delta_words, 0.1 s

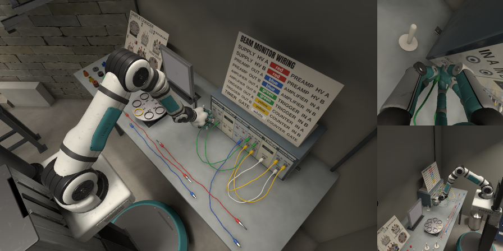R 42 981 705, 56 74 37, 48 7 -88, 7, tips 0 -10 144, 9 -3 143, 5 7 143, -5 14 145, -12 -9 145. Base. Camera 1064, -6 82 56, 100 7 0

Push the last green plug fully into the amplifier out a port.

R right 7 down 2 away 3 tipaway 0 close 7t500505497i493503496m496494496r504487493l509508494 B500500500
